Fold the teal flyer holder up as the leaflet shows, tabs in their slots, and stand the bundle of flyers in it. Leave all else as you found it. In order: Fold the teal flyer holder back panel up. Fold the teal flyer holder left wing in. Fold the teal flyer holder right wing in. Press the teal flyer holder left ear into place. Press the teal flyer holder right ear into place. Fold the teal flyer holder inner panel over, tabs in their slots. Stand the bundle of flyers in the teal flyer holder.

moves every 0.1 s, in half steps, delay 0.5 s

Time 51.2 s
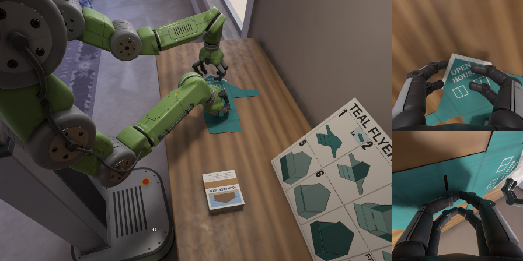C550 R526657410543577547487453588000t517498644i518508647m482506647r482495647e451612318 L515658455499599512592505461040t518529630i518473647m482466633r482529630e444596417

hold
L499500497500502500500
hold
hold
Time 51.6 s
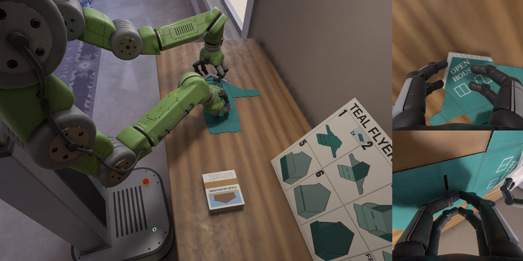C550 R526657410543577547487453588000t517498644i518508647m482506647r482495647e451612318 L515658454498599512587507451040t518529630i518473647m482466633r482529630e445596416

hold
R494512498
R491510497
R485510495
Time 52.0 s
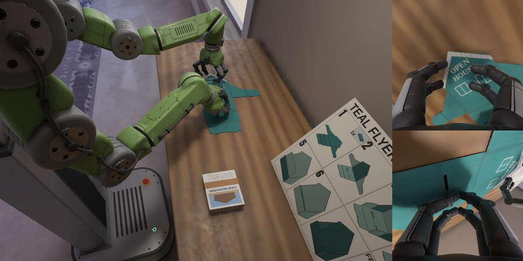C550 R526657410543577547487453588000t517498644i518508647m482506647r482495647e451612318 L515658453498599512586507449040t518529630i518473647m482466633r482529630e445596416

R479510493
R473510493
R469510492 L498498499
R467510491
R465510491
R461510489
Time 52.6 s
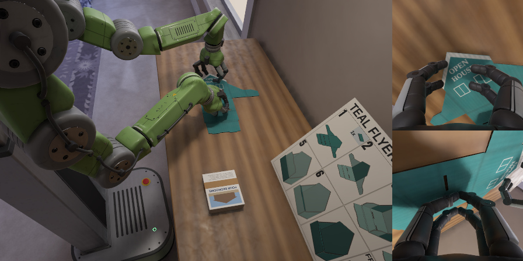C550 R524657410543577547487454588000t517498645i518507647m482506647r482495647e450612317 L515658454498599512586507449040t518529630i518473647m482466633r482529630e445596416

R458510488
R455510489
R453510489
R452510486
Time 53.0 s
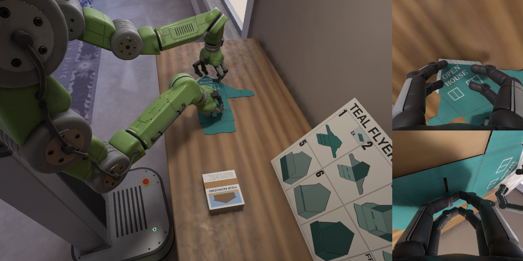C550 R518657409543577547487453588000t517498645i518507647m482506647r482495647e447612314 L515658454498599512586507449040t518529630i518473647m482466633r482529630e445596416

R452510486
R451510488
R451510488
R451510488
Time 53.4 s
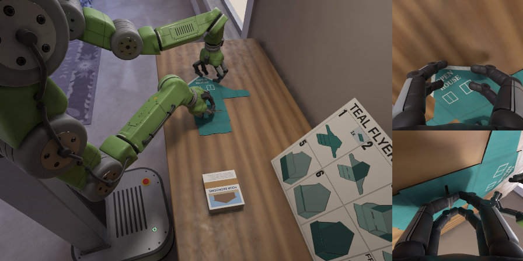C550 R510657407543577547487453588000t517497645i518507647m482506647r482495647e444612309 L515658454498599512586507449040t518529630i518473647m482466633r482529630e445596416

R453508489
R453508489
R456508487
R460508489
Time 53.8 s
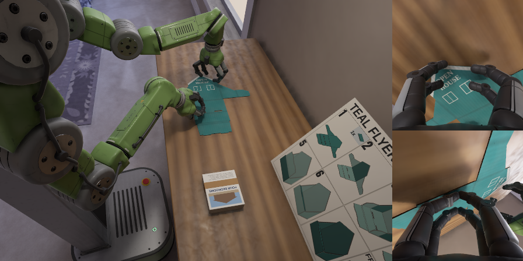C550 R500657405543577547488454588000t517497645i518507647m482506647r482495647e442612303 L515658454498599512586507449040t518529630i518473647m482466633r482529630e445596416

R461508489
R463510490
R467510491
R470510490
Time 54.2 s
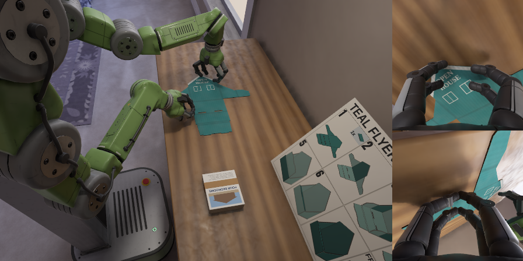C550 R491658403543577547487454588000t517497645i518507647m482506647r482495647e441611298 L515658454498599512586507449040t518529630i518473647m482466633r482529630e445596416

R473508491
R480508491
R484510492
R489510494
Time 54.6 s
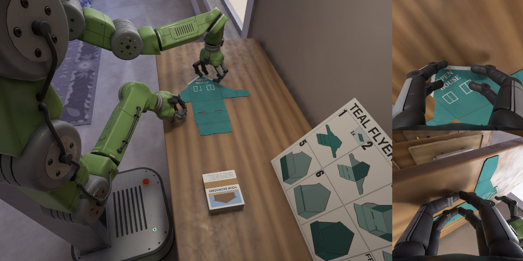C550 R484658402543577547487453588000t517498645i518507647m482506647r482495647e442611295 L515658454498599512586507449040t518529630i518473647m482466633r482529630e445596416

hold
hold
R495508496 L501494498498502499500t500506505i500490490m500497504r500508507
R496506494 L501490496t500510512i500484498m500492512r500513515
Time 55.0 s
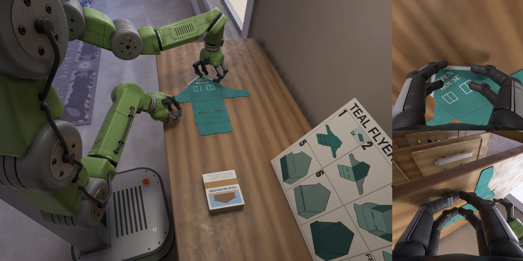C550 R480658401543577547488453588000t517498645i518507647m482506647r482495647e442611293 L515658454498599512586507449040t518529630i518473647m482466633r482529630e445596416

R496504494 L501490496497502501500t500516515i500480501m500491511r500513513
L502490494497504501500t500516511i500480505m500484509r500517509
R497502495 L503488492496504501500t500517504i500481502m500483503r500518503
R497498495 L503490492496504501500t500517501i500482501m500481502r500519502
R499496496 L504490493496504499500t500520500i500482500m500482500r500518500
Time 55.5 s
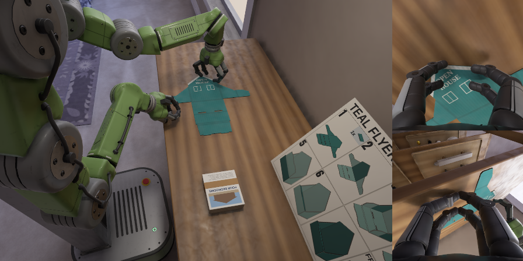C550 R479658401543577547488453588000t517498645i518507647m482506647r482495647e442610293 L516657453499599511586507449047t518532633i518470643m482464635r482534635e445595417

R499496496 L505490491496504499500t500515501i500484500m500484500r500516500
R499494497 L504492489496504501500t500509501
R499492497 L504496487494506500500t500506499r500504500
R499492497 L506498487494506500500t500503499
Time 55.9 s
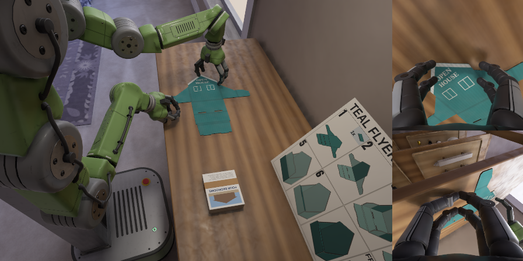C550 R479657401543577547488454588000t518497645i518507647m482506647r482495647e442610293 L516655452498600508584506446093t518553647i518445647m482445646r482555647e446594417

R499494497 L504498489496504501500
R499494497 L504500487
R499494497 L506502487
R499494497 L506504487
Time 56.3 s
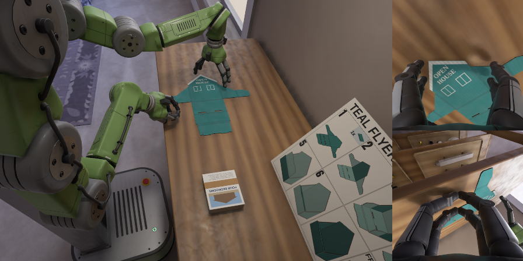C550 R479656400543578547488454588000t518496646i518507647m482506647r482495647e442610292 L518654450498600505582504443126t518572648i518426647m482426646r482574647e447594417

R501494498 L505504485
R501494498 L505506485
R498494499 L504508487
R498494499 L504508489
